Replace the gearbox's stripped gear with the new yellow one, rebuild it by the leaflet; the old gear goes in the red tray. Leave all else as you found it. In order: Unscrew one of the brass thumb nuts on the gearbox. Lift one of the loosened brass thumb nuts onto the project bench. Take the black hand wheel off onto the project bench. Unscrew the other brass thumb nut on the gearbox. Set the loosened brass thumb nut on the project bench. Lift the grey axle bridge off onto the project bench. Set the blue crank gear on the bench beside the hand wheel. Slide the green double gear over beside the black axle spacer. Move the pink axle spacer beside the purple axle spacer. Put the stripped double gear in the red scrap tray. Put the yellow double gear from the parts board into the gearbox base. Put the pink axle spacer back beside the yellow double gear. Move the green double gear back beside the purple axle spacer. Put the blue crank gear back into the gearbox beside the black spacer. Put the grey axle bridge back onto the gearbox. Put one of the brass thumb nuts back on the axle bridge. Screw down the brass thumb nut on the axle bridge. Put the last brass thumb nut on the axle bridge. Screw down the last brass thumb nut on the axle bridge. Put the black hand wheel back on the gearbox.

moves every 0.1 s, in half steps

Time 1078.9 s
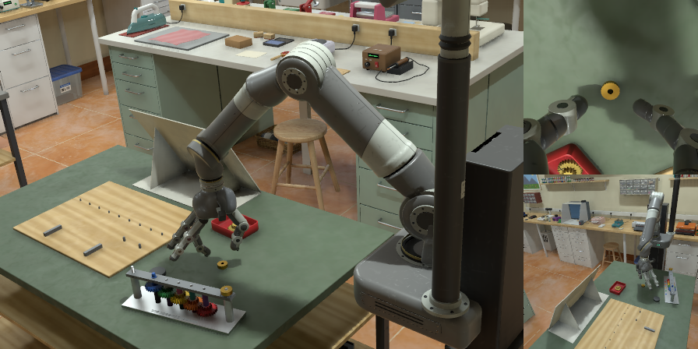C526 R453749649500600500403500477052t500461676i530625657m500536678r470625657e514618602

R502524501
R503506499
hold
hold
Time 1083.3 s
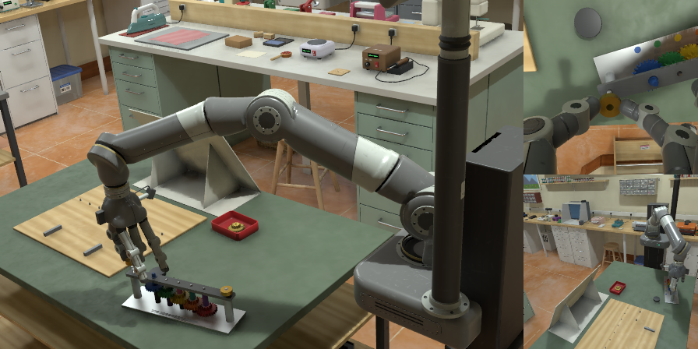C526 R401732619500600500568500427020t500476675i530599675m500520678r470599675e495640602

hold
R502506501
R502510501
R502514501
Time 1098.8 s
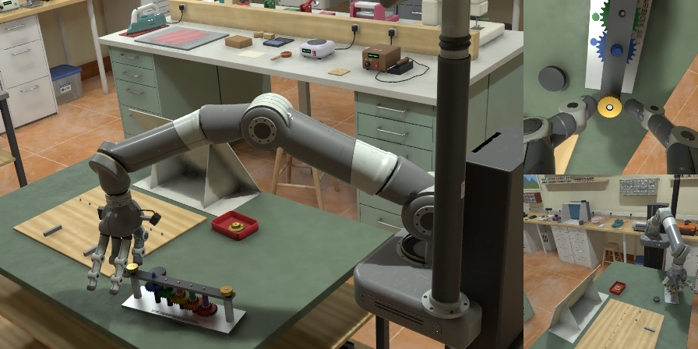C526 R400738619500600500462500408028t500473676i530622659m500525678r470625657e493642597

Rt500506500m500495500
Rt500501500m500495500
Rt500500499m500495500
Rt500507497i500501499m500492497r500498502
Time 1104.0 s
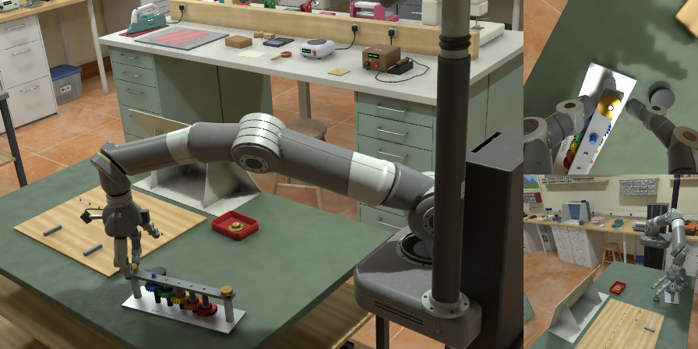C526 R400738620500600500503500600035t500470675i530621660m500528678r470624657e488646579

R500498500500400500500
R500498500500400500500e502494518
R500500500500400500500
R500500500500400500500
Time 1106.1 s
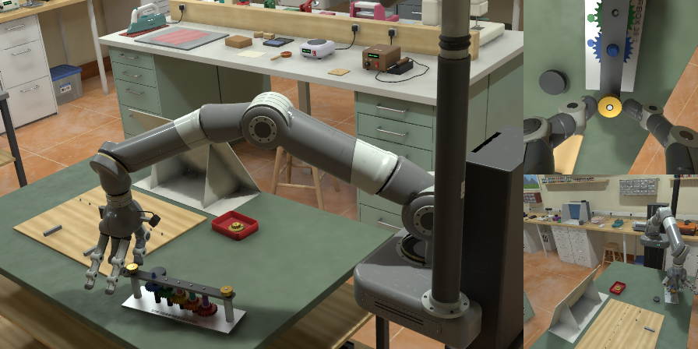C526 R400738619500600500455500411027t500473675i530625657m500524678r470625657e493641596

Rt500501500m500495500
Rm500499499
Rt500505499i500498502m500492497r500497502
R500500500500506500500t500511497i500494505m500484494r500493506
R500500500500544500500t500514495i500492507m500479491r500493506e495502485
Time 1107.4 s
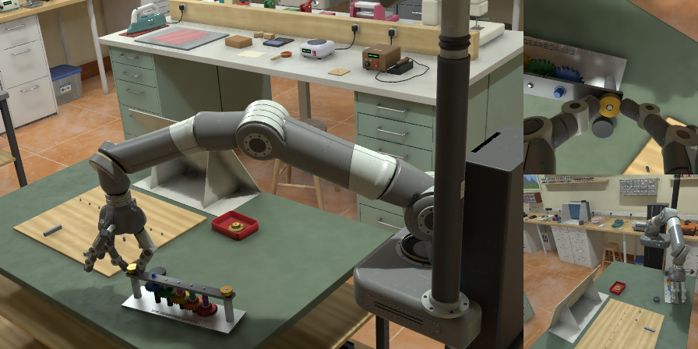C526 R400738620500600500408500539021t500475675i530604673m500520677r470602673e490643587

R502500501500600500500
R502500501500602500500i500497501
R502498501500602500500i500497501r500497501
R502498501500602500500i500496502
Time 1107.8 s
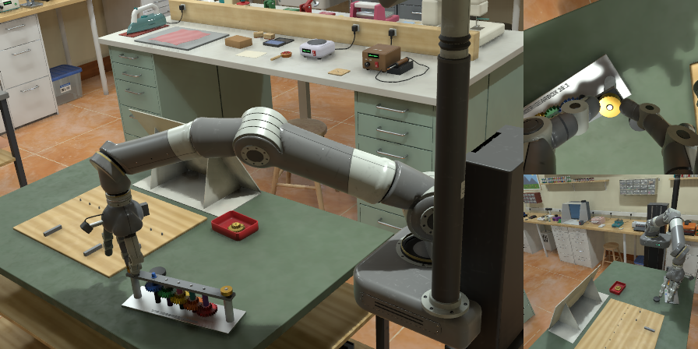C526 R400738620500600500463500593021t500476675i530600674m500520677r470596676e488645582

R502500501500600500500i500495502
R502500501500600500500
R502500501500602500500
R503500499501602498500
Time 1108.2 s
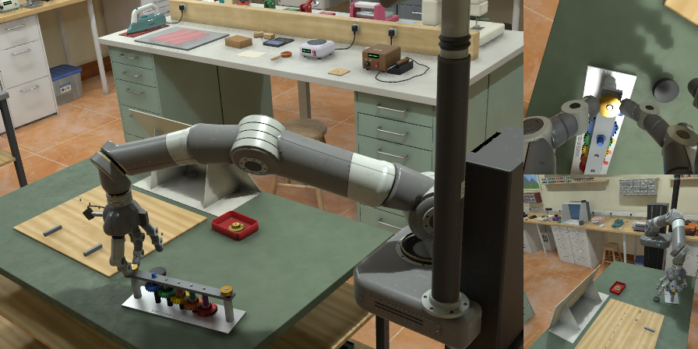C526 R401738620500600500540500592021t500475675i530595676m500520677r470595676e487647577

R503500499501600498500e492518476
R503500499500600500500
R503500499500600500500
R503500499500602500500
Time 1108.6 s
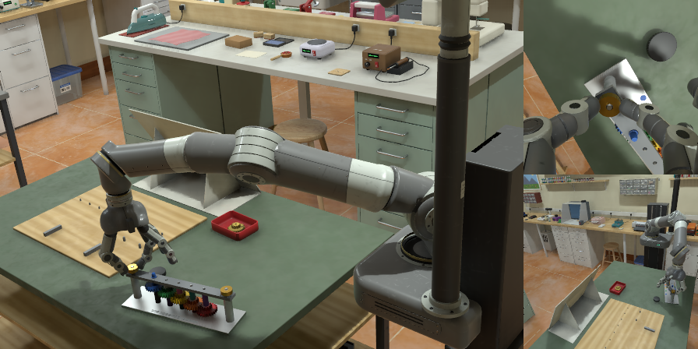C526 R401738620500600500593500537021t500475675i530595676m500520677r470595676e486651573

R501500498500602500500
R501500498500600500500e492526476
R501500498500600500500
R500500500501602498500
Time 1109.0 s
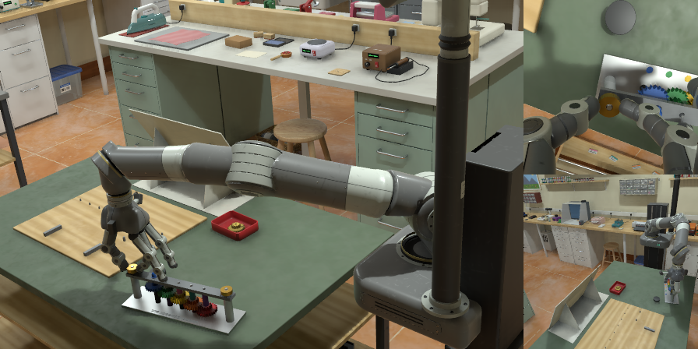C526 R401738620500600500592500461021t500475675i530595676m500520677r470595676e484656568

R500500500500594500500
R500500500500556500500
R500500500500518500500
R500500500
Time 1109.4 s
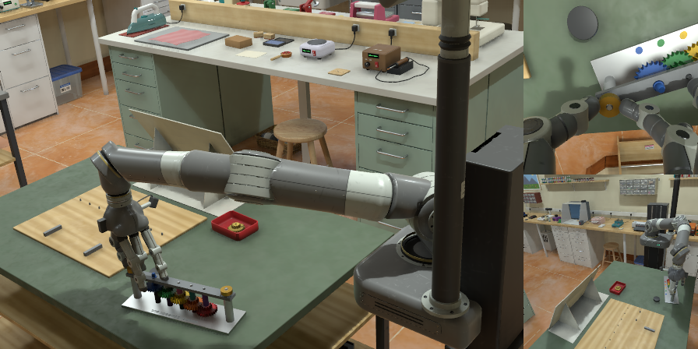C526 R401738619500600499565500424021t500475675i530595676m500520677r470595676e483659566

hold
Rt500510497m500485495
Rt500504499m500495498
Rt500499500m500501500
Rt500498500m500502500
R500500500500494500500t500497500m500503500
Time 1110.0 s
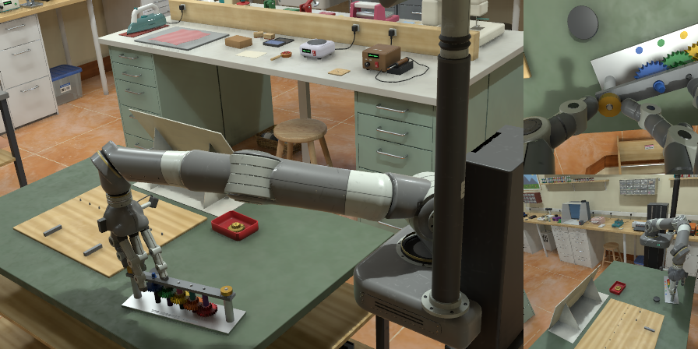C526 R401738619500600500566500425025t500473675i530595676m500522678r470595676e483659566

R502500501500458500500t500497500m500503500
R502500501500418500500t500497500
R501498503500402500500
R501498503500398500500t500499500i500509496m500503500r500509496
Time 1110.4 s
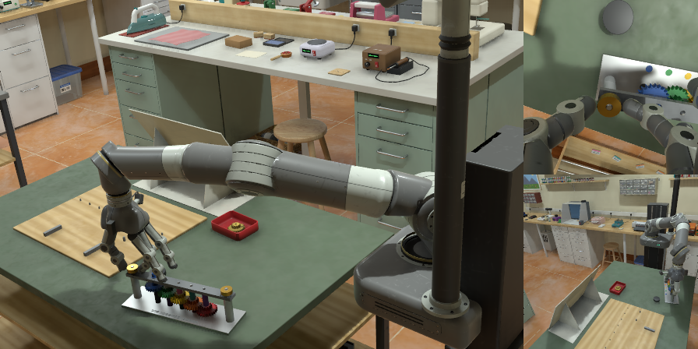C526 R401738620500600500597500477031t500470675i530595676m500525678r470595676e484655569

R502498501500398500500i500517491r500517491
R499498502500400500500i500517490m500503500r500517490
R499498502500400500500i500516489r500516489
R499500502500398500500i500514489r500514489e507484517
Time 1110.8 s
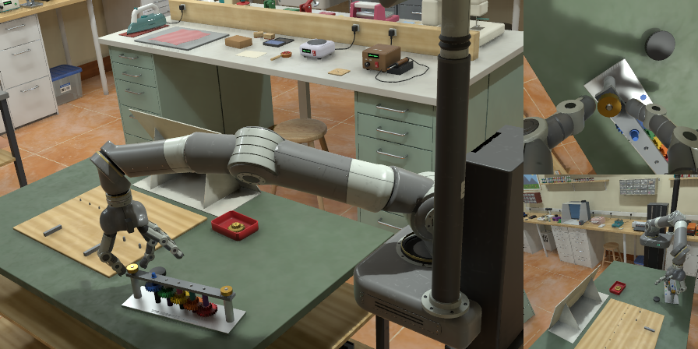C526 R401738620501600500585499552034t500470675i530615664m500528678r470615664e486651573

R500500500499398502500i500511492r500511492
R500498500499400502500
R500498500500400500500i500503498r500503498
R499498502500400500500i500501499
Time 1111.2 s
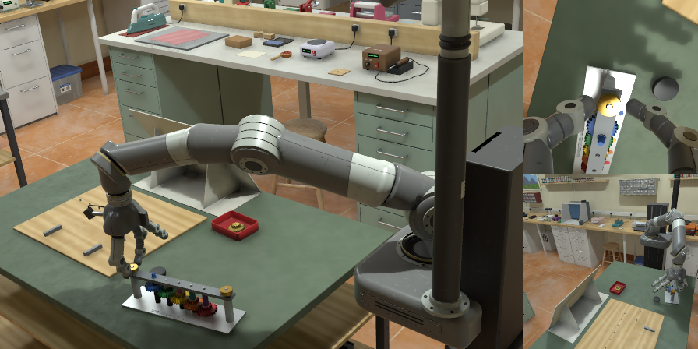C526 R401738620500600500523500597034t500470675i530625657m500528678r470625657e487647578

R500500500500400500500
R500500500500400500500
R500500500500400500500i500503497e504494518
R498500499500400500500
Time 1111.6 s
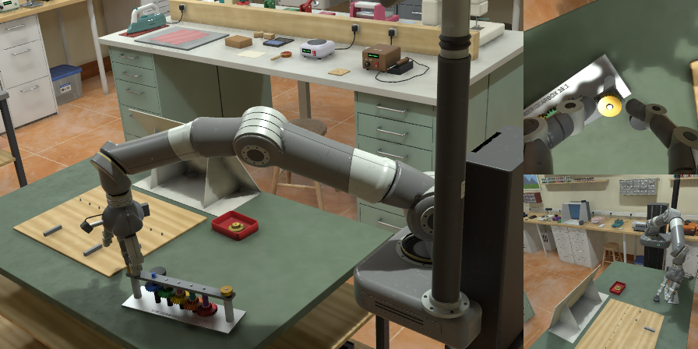C526 R400738620500600500448500585034t500470675i530622659m500528678r470624658e489644582

R498498499500400500500
R500498500500400500500
R502498501501400498500
R501500498501398498500
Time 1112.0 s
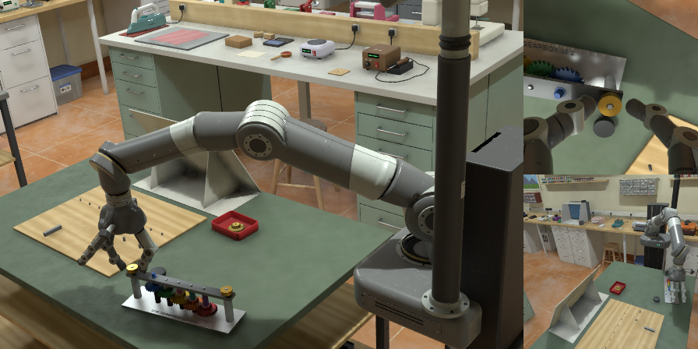C526 R400738620500600500403500523034t500470675i530623659m500528678r470624658e490643587

R500500500500398500500
R500500500500400500500
R502498501500400500500
R501500498500400500500
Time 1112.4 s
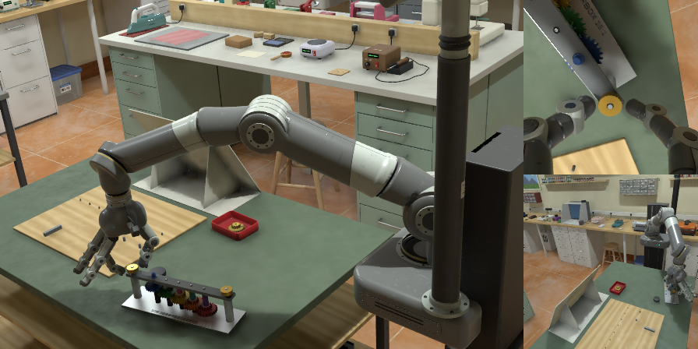C526 R400738620500600500415500448034t500470675i530623659m500528678r470624658e492642592

R501500498500400500500e504498514
R503500499501406498500
R500498500501442498500
hold
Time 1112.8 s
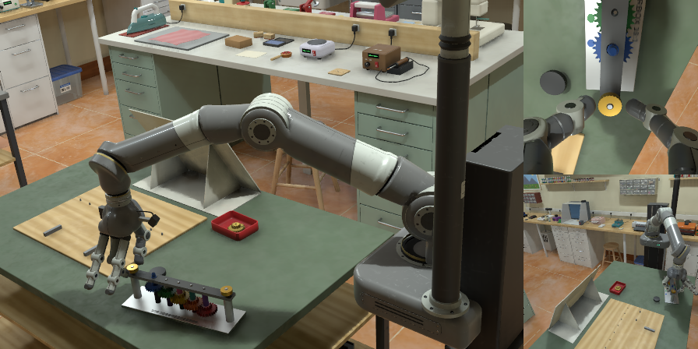C526 R400738619500600500455500411034t500470675i530623659m500528678r470624658e492642595

R500500500
hold
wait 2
Rt500504500i500502498m500496500
hold
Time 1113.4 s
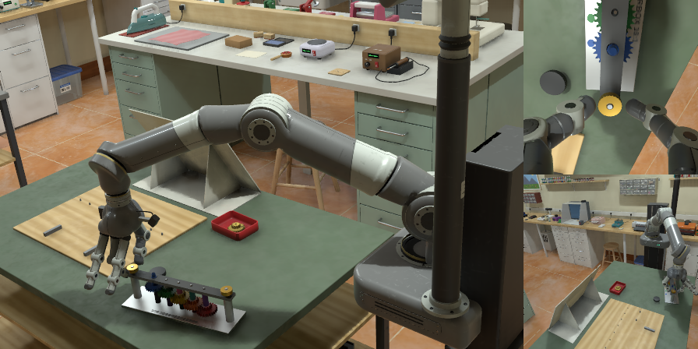C526 R400738619500600500454501411033t500471675i530622659m500527678r470624658e492642595

Rm500496500
Rt500504500m500496500
Rt500504500m500496500
Rt500499500m500496500
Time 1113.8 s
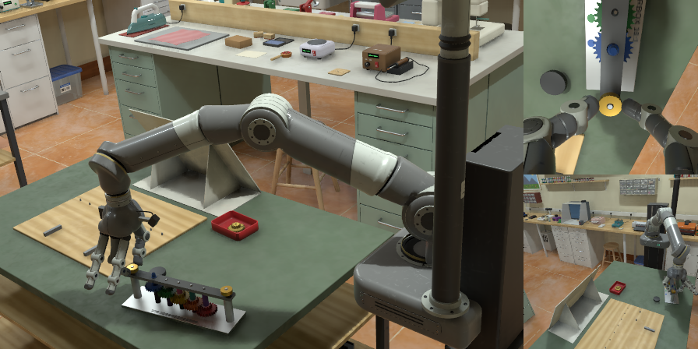C526 R400738619500600500454501411024t500475676i530622660m500522678r470624658e492642595

Rt500501500m500499500
R500500500500506500500t500504499i500502498m500493498r500499501
R500500500500542500500t500510497i500498502m500487495r500495504
R500502500499582502500t500512496i500494505m500483493r500491507
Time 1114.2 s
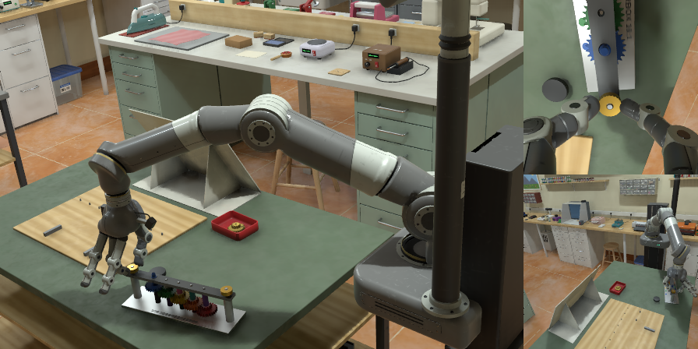C526 R400738619500600500436500423022t500475675i530620662m500520677r470620661e492642595

R500500500499600502500i500492506m500484494r500492506
R500500500500602500500t500512496i500491506r500492506
R499500502498602499500i500493505m500484494r500492505
R499500502500602500500i500492505r500492505
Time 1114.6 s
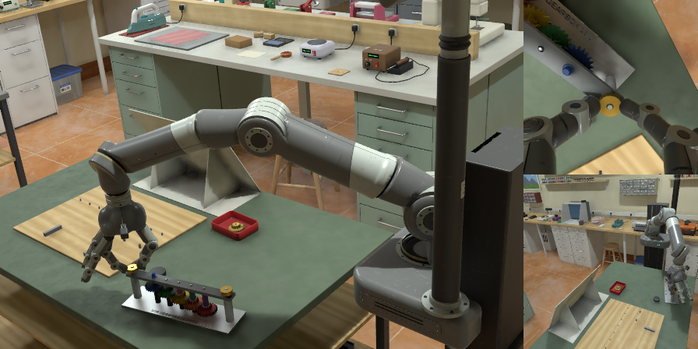C526 R400738620500600500400500492021t500476675i530610669m500520677r470610668e491643591

R501500503500600500500i500492505r500492505
R502500501500600500500r500492505
R501500503500600500500i500495503r500492505e493506472
R501500503500602500500i500496502r500493504
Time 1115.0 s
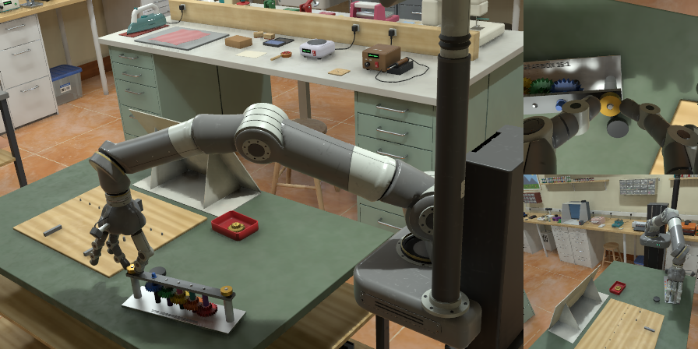C526 R400738620501600500424501564021t500476675i530602673m500520677r470601674e489644586

R502500501502602501500
R502500501502600501500
R502500501500600500500i500498501
R502500501500602500500
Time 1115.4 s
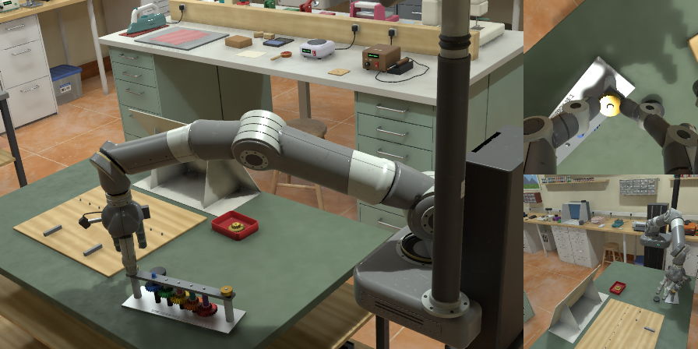C526 R400738620500600500492500600021t500476675i530599675m500520677r470598676e488646581

R502500501500602500500
R502500501500600500500
R502500501500600500500
R502500501502600501500
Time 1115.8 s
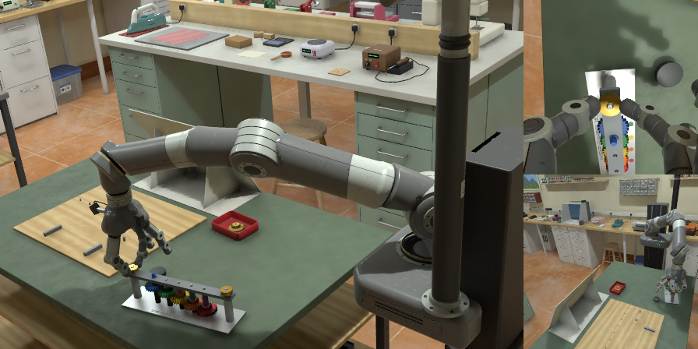C526 R401738620500600499564500577021t500476675i530599675m500520677r470598676e487648576

R502500501502602501500
R502500501500602500500e490524473
R502500501500600500500
R503500499501600498500
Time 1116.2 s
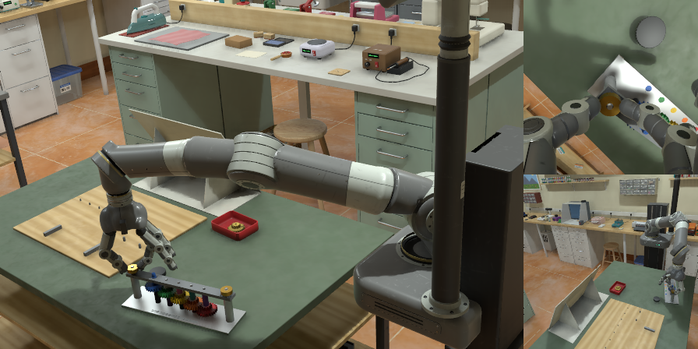C526 R401738620500600500600500509021t500476675i530598675m500520677r470598676e485652571

R503500499501602498500
R500502500500602500500
R501502498500600500500
R501500498500594500500
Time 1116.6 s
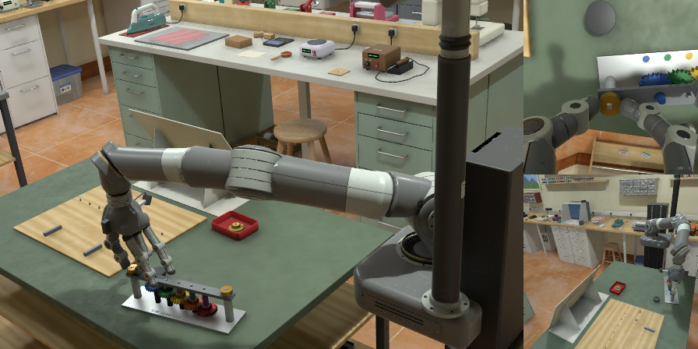C526 R401738619500600500577500437021t500476675i530598675m500520677r470598676e484657567

R500500500500558500500
R502502501500520500500
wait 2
Rt500509498i500499500m500487496
Rt500503499m500496499
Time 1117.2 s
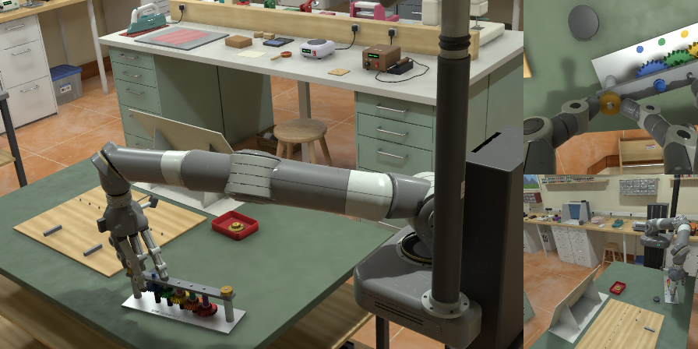C526 R400738619499600500565501424022t500475675i530598675m500521678r470598676e483659565

Rt500499500i500501500m500501500
R504498501t500498500i500501500m500502500
R503482503498496499500t500497500m500503500
R505466510498488499500t500496500m500504500
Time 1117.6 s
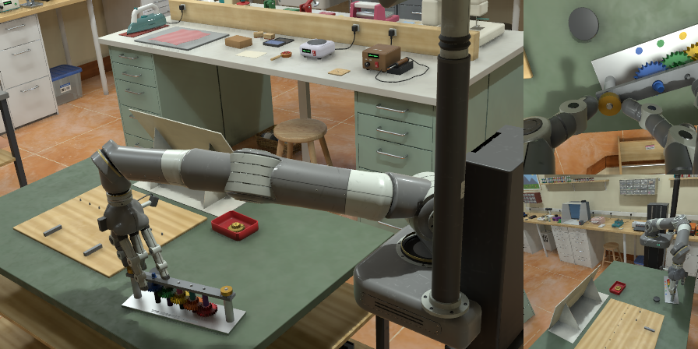C526 R401737620500600500566500425027t500473676i530599675m500523678r470598676e483658566

R516462538500462500500t500488500i500512492m500512500r500513492
R528472565500436500500t500481500i500519488m500520500r500516490
R535494580500422500500t500484500i500520487r500516490
R535516580500420500500i500514490r500515489
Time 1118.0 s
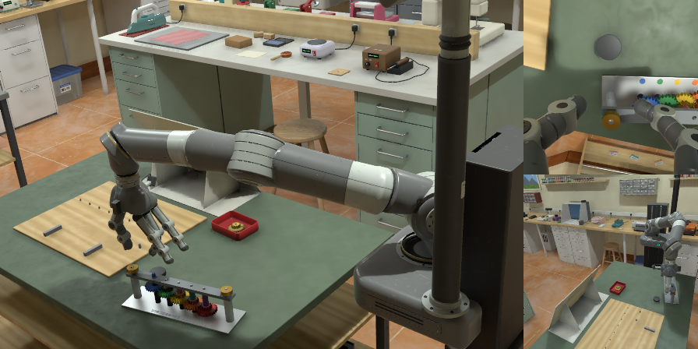C526 R406731632500600500591500459059t500458676i530616664m500541678r470612667e485651574

R527538561500438500500i500507494r500511491
R516552540500460500500i500504496r500508493
R509560522502478501500i500503497
R506562513502488501500e489526500
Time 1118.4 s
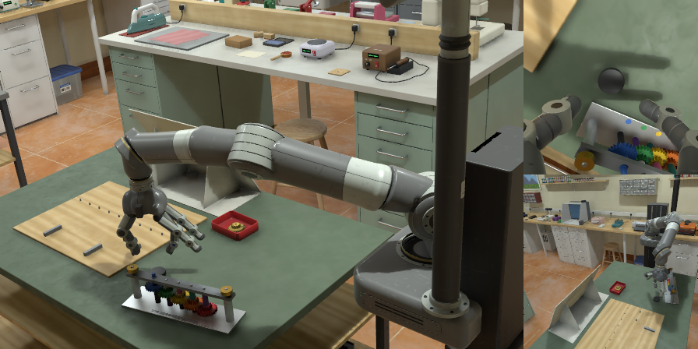C526 R410742642500600500600500493067t500454676i530623658m500544678r470623658e485652581

R504556506500494500500e490528499
R501544503r500501499
R500524500
hold
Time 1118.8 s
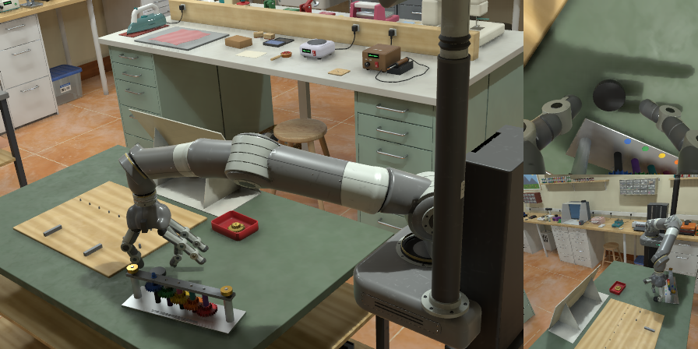C526 R411751643500600499600500496067t500454676i530624657m500544678r470624657e483657581

hold
hold
R500514500t500504500m500496500
R500528500t500505500m500495500
